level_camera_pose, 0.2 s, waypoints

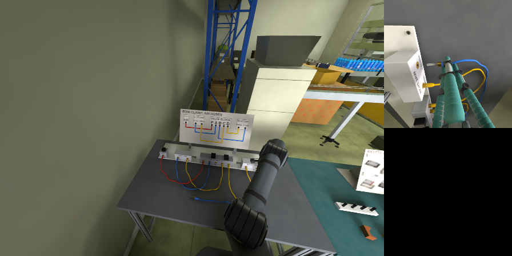R 477 813 536, 0 100 -1, 55 -1 -84, 18. Base. Camera 860, 0 58 81, 100 0 0
R619703384500600499555499416018 B500500500

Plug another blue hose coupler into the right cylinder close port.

R620704386500600500555500416011
